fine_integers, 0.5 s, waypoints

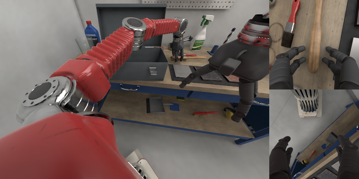R 391 78 148, 0 0 -100, 0 100 0, 126, tips 18 -74 147, 18 74 147, -18 74 147, -18 -74 147. L 782 417 32, 40 -3 -92, -57 -79 -22, 56, tips 18 40 147, 18 -32 147, -18 -32 147, -18 32 147. Camera 109 66 350, 42 57 -71, 81 -59 0
39144,7797,14762,-3,-31400,3,12610,1842,-7383,14668,1842,7364,14674,-1842,7364,14674,-1842,-7364,14674,78153,41688,3155,-28195,9707,-6040,5582,1842,3960,14695,1842,-3222,14692,-1842,-3222,14692,-1842,3221,14692

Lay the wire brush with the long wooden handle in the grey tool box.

39135,7793,14762,-9,-31410,3,12610,1842,-7381,14668,1842,7362,14674,-1842,7362,14674,-1842,-7362,14674,78332,41636,2776,-28187,9708,-6048,3585,1842,2703,14598,1842,-2117,14494,-1842,-2117,14494,-1842,2072,14475
